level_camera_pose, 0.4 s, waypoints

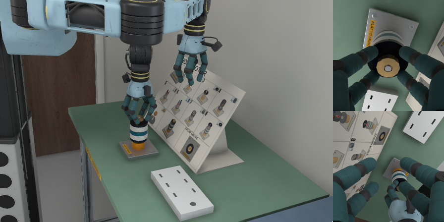R 92 377 1056, 0 100 0, -60 0 -80, 28, tips 19 -22 131, 19 22 131, -19 22 131, -19 -21 131. L -63 546 1118, 0 100 0, 77 0 64, 25, tips 19 21 131, 19 -21 132, -19 -20 131, -19 20 131. Base. Camera 677, 2 42 91, 100 -5 0
R523594514500600500440500420028t500500500i500500500m500500500r500500500 L484637529500600500577500564025t500500500i500500500m500500500r500500500 B500500500

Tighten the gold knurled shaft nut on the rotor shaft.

Rt500499500i500501500 L484636529500600500536500593025 B500499500
